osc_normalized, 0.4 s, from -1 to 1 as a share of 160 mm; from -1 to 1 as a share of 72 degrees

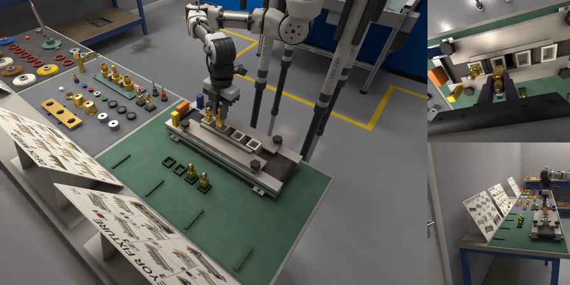R 594 -59 163, 1 0 -100, 1 100 0, 21. Base. Camera 1120 324 715, -54 -42 -73, -61 79 0

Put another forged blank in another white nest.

[-0.051, 0.014, -0.055, 0.000, 0.000, 0.000, 0.99, 0.000, 0.000, 0.000]
